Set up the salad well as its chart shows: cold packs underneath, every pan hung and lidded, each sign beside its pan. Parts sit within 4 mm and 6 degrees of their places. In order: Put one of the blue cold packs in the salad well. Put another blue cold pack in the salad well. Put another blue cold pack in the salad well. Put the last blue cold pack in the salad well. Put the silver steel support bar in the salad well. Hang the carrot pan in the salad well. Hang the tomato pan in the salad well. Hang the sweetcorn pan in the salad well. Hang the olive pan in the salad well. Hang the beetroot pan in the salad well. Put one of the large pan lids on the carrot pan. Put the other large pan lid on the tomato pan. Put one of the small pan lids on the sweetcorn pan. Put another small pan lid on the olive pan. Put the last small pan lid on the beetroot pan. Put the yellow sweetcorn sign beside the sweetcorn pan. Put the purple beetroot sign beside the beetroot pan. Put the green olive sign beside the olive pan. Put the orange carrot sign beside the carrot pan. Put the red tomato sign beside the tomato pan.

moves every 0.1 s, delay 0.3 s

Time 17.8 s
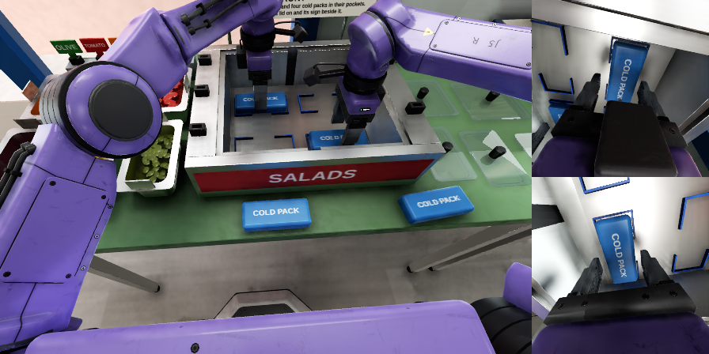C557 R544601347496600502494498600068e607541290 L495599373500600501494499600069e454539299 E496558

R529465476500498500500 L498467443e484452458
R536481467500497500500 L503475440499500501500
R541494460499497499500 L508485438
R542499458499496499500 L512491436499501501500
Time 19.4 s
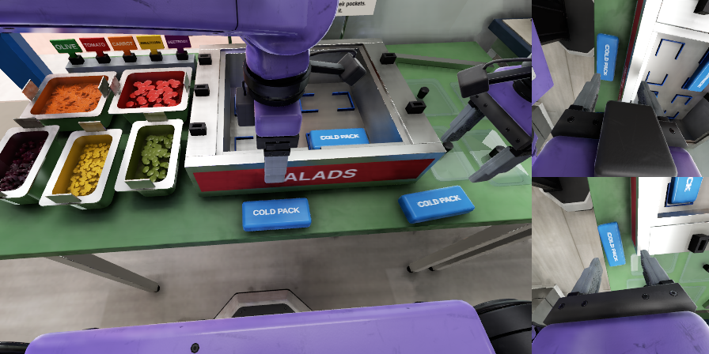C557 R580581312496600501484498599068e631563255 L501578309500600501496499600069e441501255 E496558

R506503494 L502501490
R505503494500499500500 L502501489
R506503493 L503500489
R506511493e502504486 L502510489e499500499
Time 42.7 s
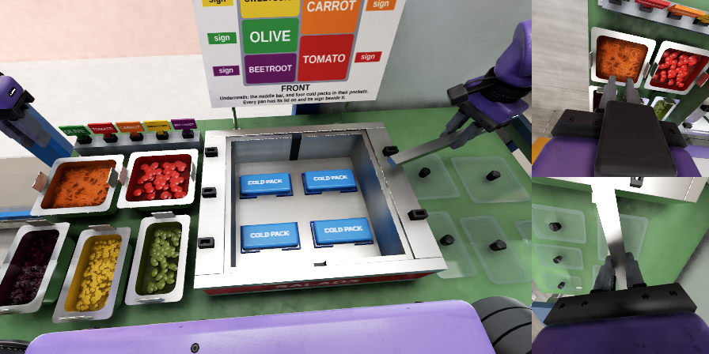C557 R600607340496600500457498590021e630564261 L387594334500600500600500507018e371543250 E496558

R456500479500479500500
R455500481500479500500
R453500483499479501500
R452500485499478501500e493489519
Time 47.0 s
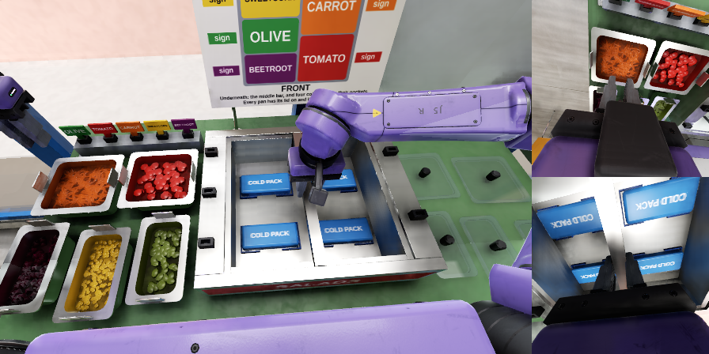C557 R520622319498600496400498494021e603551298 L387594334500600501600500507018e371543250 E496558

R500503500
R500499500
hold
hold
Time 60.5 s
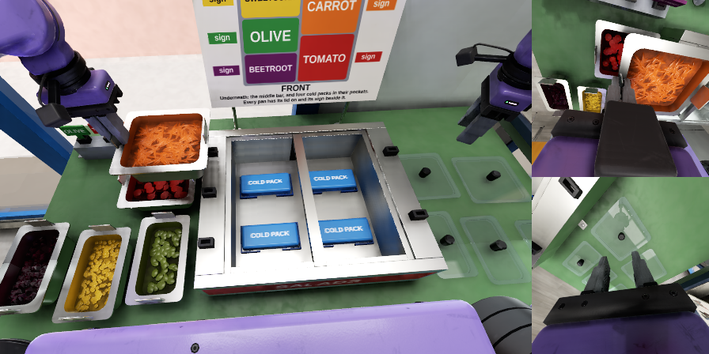C557 R609600342498600503544499590040e629562262 L431592334509600500599491507007e380534261 E496558

L553496503
L553496503
L554497503
L553498504e535491523
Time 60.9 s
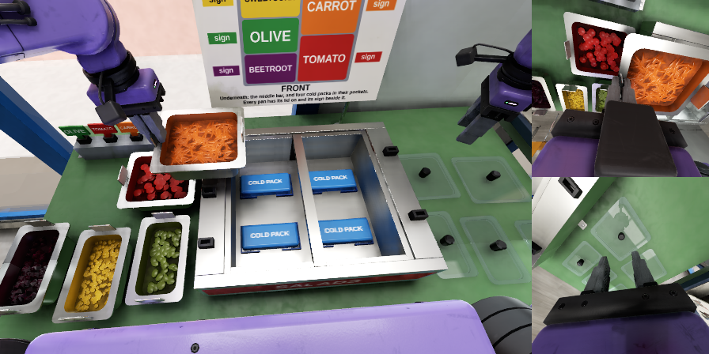C557 R609600342498600503544499590040e629562262 L449592334509600500599491507007e389527269 E496558

L553498504
L552498505e535496521
L551497504
L552496504e537499519
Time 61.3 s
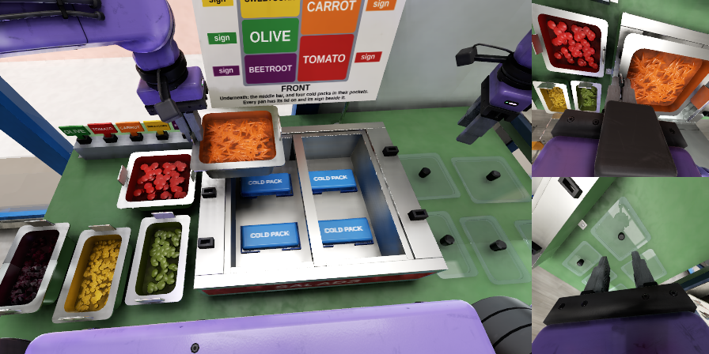C557 R609600342498600503544499590040e629562262 L470592336509600500599491507007e405521278 E496558

L553496503
L553496503
L552496503e540504515
L552496504
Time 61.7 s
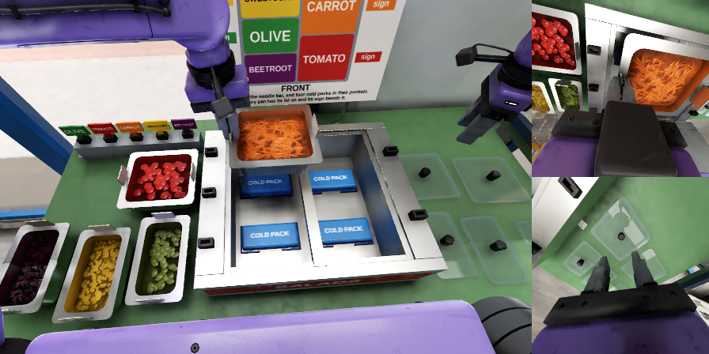C557 R609600342498600503544499590040e629562262 L488592337509600500599491507007e418520285 E496558

L552496505
L553497504e543510511
L551499503
L543505502
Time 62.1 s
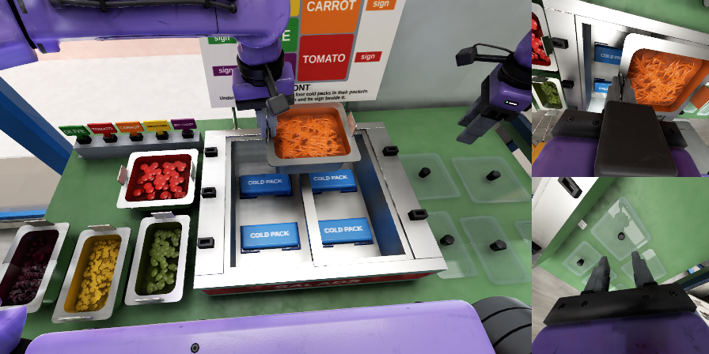C557 R609600342498600503544499590040e629562262 L503592337509600500599491507007e430520288 E496558

L531512503
L517515503
L506514502e505508507
L501507502
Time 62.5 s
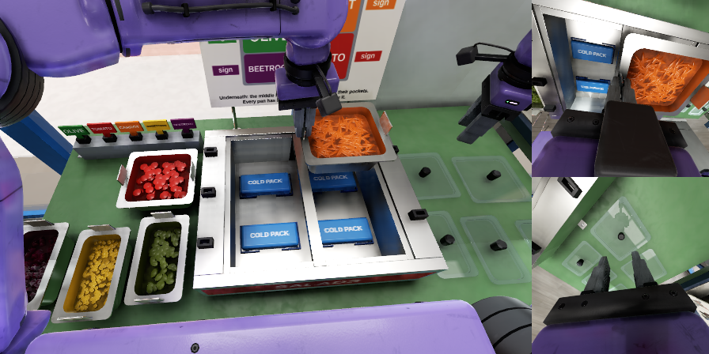C557 R608600342498600503544499590040e629562262 L520593338509600500599491507007e444524291 E496558

hold
L500498500
hold
hold
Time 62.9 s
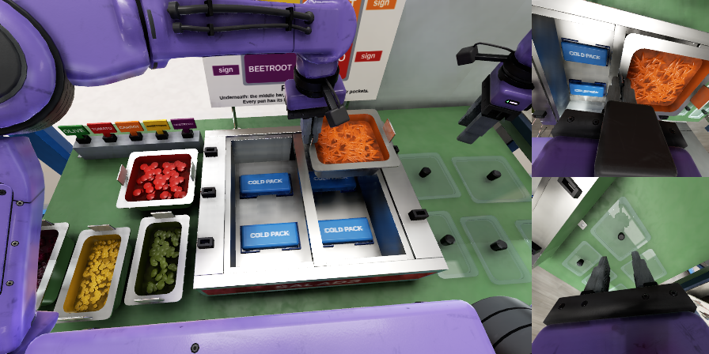C557 R609600342498600503544499590040e629562262 L523599338509600500599491507007e449527292 E496558

hold
hold
L499496500
hold
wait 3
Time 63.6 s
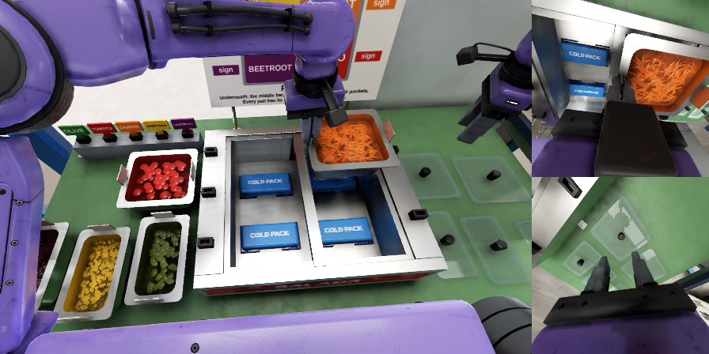C557 R609600342498600503544499590040e629562262 L522599339509600500599491507007e449527292 E496558

L501498500
L501499500
L501500500
L501501499
L500503499
L500504499
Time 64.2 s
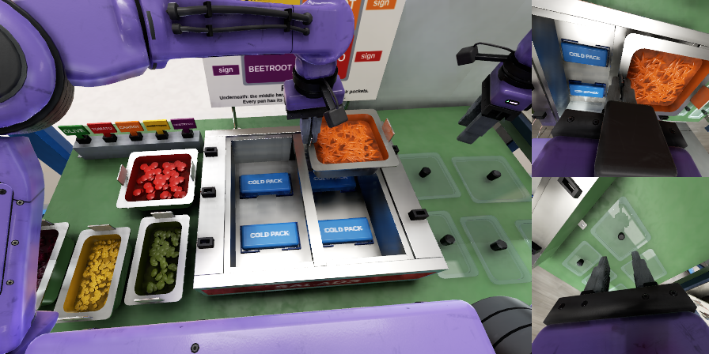C557 R609600342498600503544499590040e629562262 L522599339509600500599491507007e449527293 E496558

L500505500
L500504500
L500505500500500497500
L500504500
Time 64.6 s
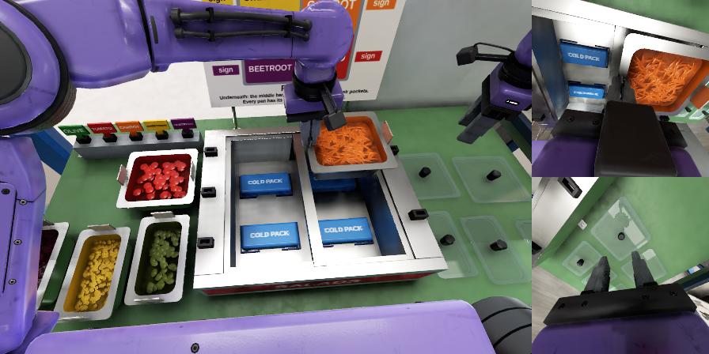C557 R609600342498600503544499590040e629562262 L523601339509600501599491507007e449527293 E496558

L500504499
L500504499
L501504499e500504504
L501504500
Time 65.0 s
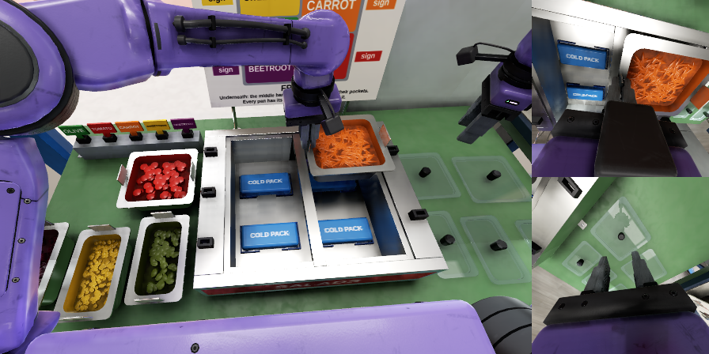C557 R609600342498600503544499590040e629562262 L522604339510600500599490507007e449528293 E496558

L500504500
L500504499
L500504499
L500504499
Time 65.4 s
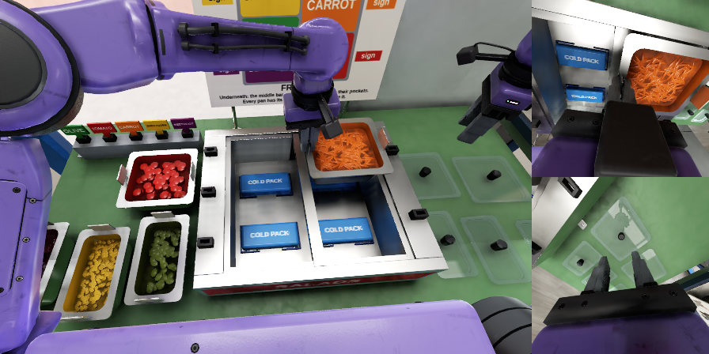C557 R609600342498600503544499590040e629562262 L523606339510600500599490507007e449529294 E496558

L500505500
L500505500
L500505500
L500504499e499503504
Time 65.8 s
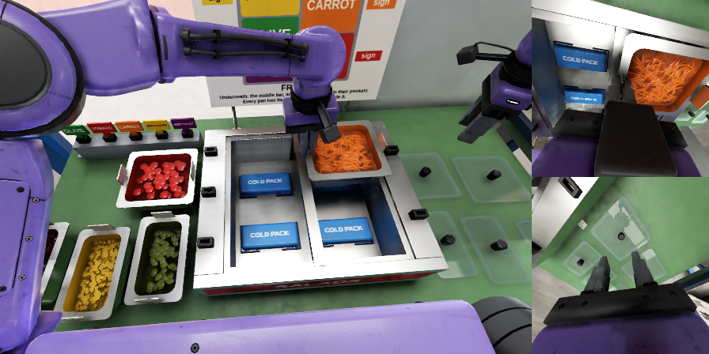C557 R609600342498600503544499590040e629562262 L523608339510600500599490507007e449530294 E496558

L500504499
L500504499
L500504499
L500504499
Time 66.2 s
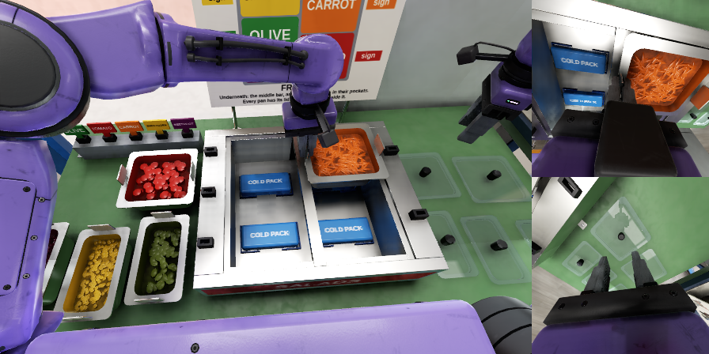C557 R609600342498600503544499590040e629562262 L523611339510600500599490507007e449531295 E496558

L501504499
L501504499
L500504499
L500504499
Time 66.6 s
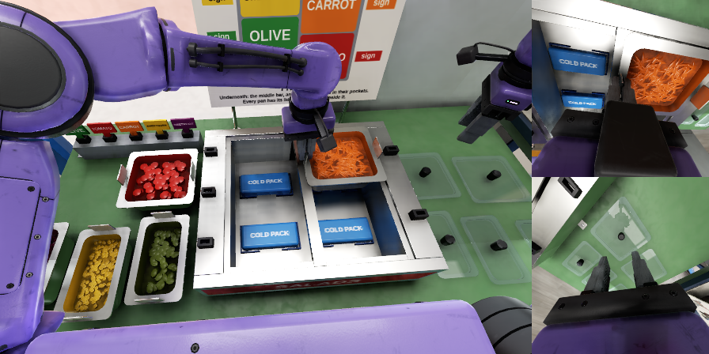C557 R609600342498600503544499590040e629562262 L522614339510600500599490507007e450532296 E496558

L500503499e499504504
L500503499
L500497499
hold
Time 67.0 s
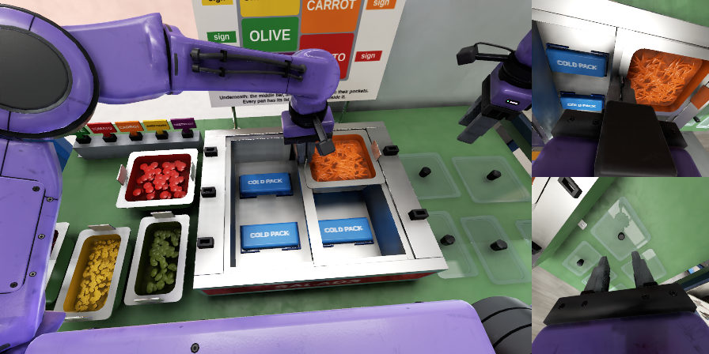C557 R609600342498600503544499590040e629562262 L522616339510600500599490507007e450532296 E496558

hold
L500497500
hold
hold
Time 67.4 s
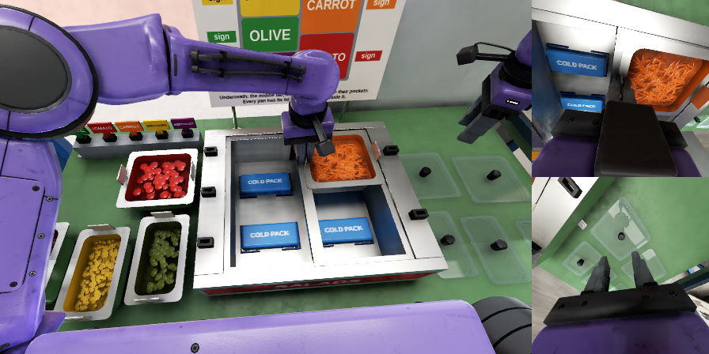C557 R609600342498600503544499590040e629562262 L522616339510600501599490506007e450532296 E496558

L500498500
hold
L500499500
hold
hold
L501502500500500500515
L501502500500500500513
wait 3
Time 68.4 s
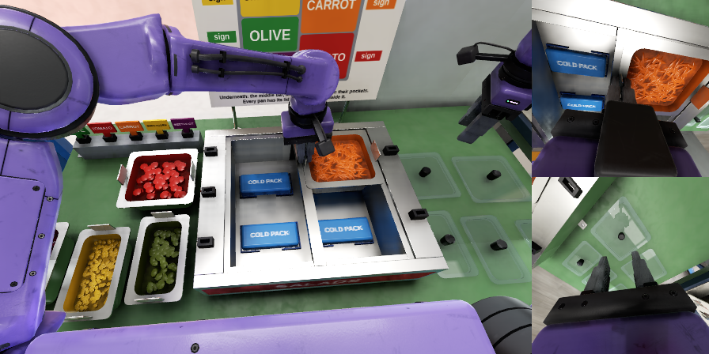C557 R609600342498600503544499590040e629562263 L522616339509600501599490507009e450533296 E496558

hold
hold
L499490499
L497479499
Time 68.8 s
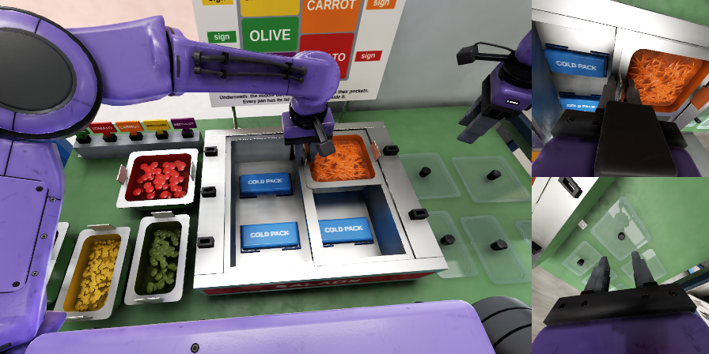C557 R609600342498600503544499590040e629562263 L523617339510600501599490506020e450533297 E496558

L490468499
L480465498500500501500
L463474497
L448488496e458484491
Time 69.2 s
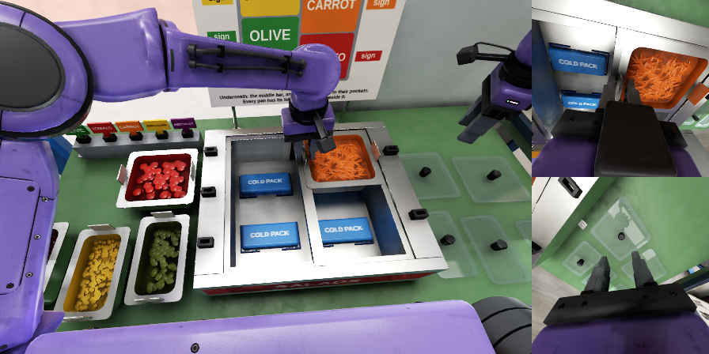C557 R609600342498600503544499590040e629562262 L522613339510600501599490506020e449532296 E496558

L438498495499500502500
L435501495
L435501496499500502500e451493487
L436501496500500502500
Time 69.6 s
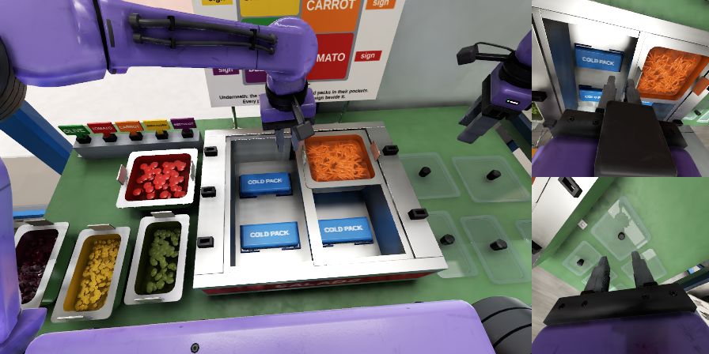C557 R609600342498600503544499590040e629562263 L506605338509600501599491507020e435524291 E496558

L435501496500500503500e452499484
L435501496
L435501495499500502500
L435501495499500502500
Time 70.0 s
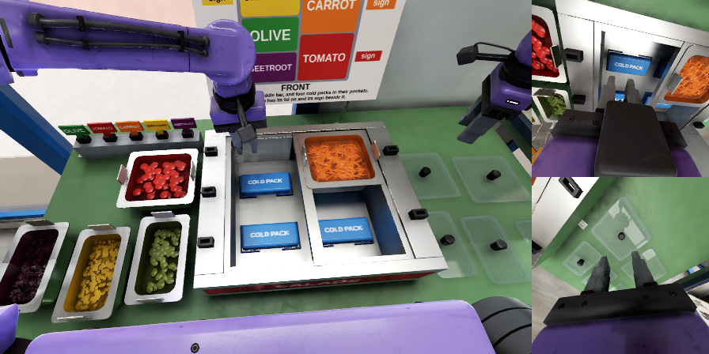C557 R609600342498600503544499590040e629562263 L487605337508600501599492507020e423522288 E496558

L436501495499500503500e458506476
L436501495
L436502496499500503500
L435502497e464513474
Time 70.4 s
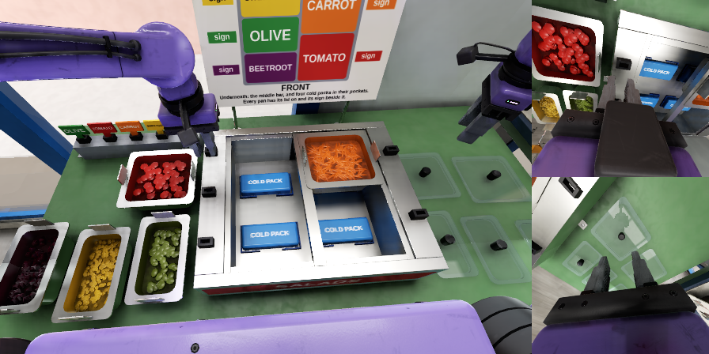C557 R609600342498600503544499590040e629562263 L465605336506600501600494506020e406522281 E496558

L435502498
L434502498500500503500e466519473
L434504497
L436508497500500503500
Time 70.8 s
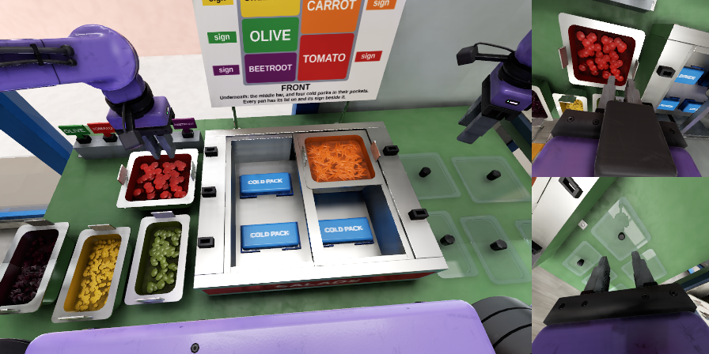C557 R609600342498600503544499590040e629562263 L440605335504600501600496506020e389527269 E496558

L448522498
L463537498499500502500e484523495
L479546499
L490547499
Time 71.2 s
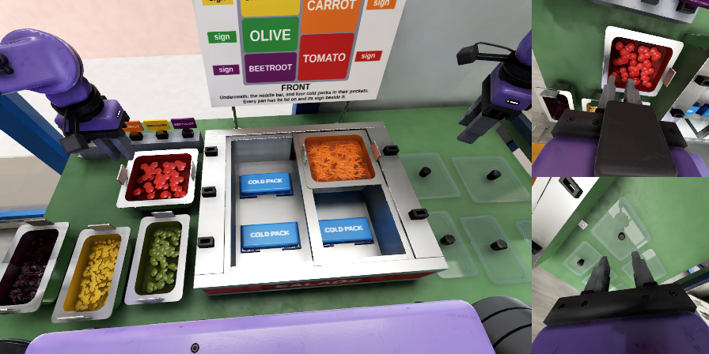C557 R609600342498600503544499590040e629562263 L421607334502600501600498506020e381532262 E496558

L498538499
L501527498
L501515499
hold
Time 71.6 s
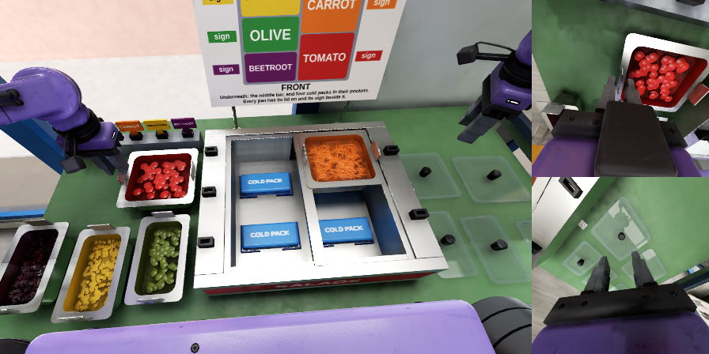C557 R609600342498600503544499590040e629562262 L414623334501600500600499506020e377540263 E496558

hold
hold
hold
hold
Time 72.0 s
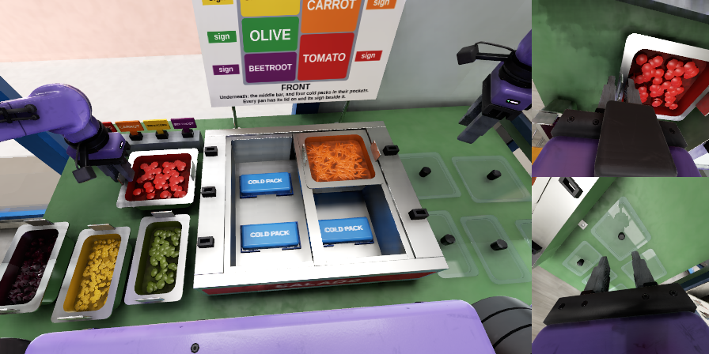C557 R609600342498600503544499590040e629562263 L414627334500600500600500506020e377541264 E496558

L500500500500500500480
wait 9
L500501500
hold
hold
L501499500500500499500
L501497499500500498500
L501494499500500497500
L501492499500500497500
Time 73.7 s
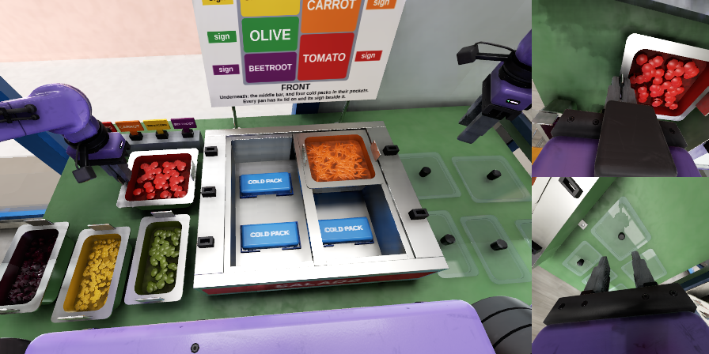C557 R609600342498600503544499590040e629562263 L414627334500600500600500506007e377541264 E496558

L501490500501500497500
L501489500501500496500e494505493
L501489500501500496500
L501488500500500495500
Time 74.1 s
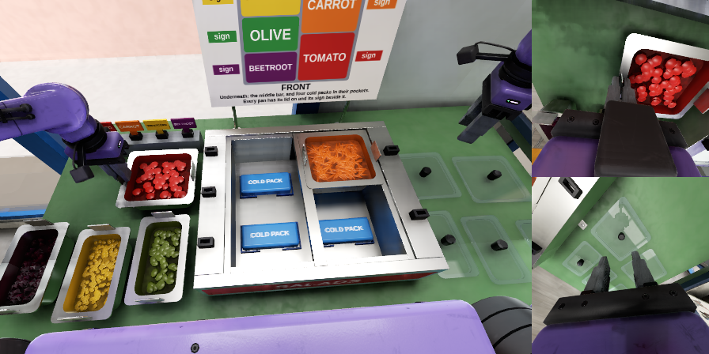C557 R609600342498600503544499590040e629562262 L414626333503600500600497506007e376541263 E496558

L501489499500500495500
L501489500501500495500
L502492500
hold
